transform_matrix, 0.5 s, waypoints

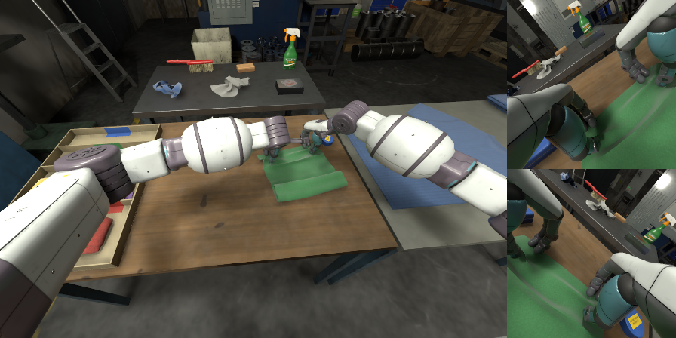R 784 -309 822, 0 -1 -100, 94 33 0, 19, tips 21 39 153, 30 78 154, 6 79 154. L 749 -134 821, 1 0 -100, -100 1 -1, 21, tips 22 -38 153, 30 -79 154, 6 -79 154. Base. Head -6 50. Camera 204 -7 1406, 63 -6 -77, -10 -100 0
right matrix: -0.330 0.944 0.003 0.784 0.944 0.330 -0.008 -0.309 -0.009 0.000 -1.000 0.822; gripper: 0.019; thumb: 0.021 0.039 0.153; index: 0.030 0.078 0.154; middle: 0.006 0.079 0.154
left matrix: -0.008 -1.000 0.010 0.749 -1.000 0.008 -0.002 -0.134 0.002 -0.010 -1.000 0.821; gripper: 0.021; thumb: 0.022 -0.038 0.153; index: 0.030 -0.079 0.154; middle: 0.006 -0.079 0.154
base: 0.000 0.000 0.000
head: -0.099 0.881

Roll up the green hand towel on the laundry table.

right matrix: -0.330 0.944 -0.001 0.785 0.944 0.330 0.000 -0.309 0.001 -0.001 -1.000 0.817; gripper: 0.000; thumb: 0.023 0.059 0.147; index: 0.030 0.064 0.150; middle: 0.006 0.071 0.152
left matrix: -0.011 -1.000 -0.006 0.750 -1.000 0.011 0.001 -0.134 -0.001 0.006 -1.000 0.817; gripper: 0.000; thumb: 0.023 -0.059 0.147; index: 0.030 -0.065 0.151; middle: 0.006 -0.070 0.151
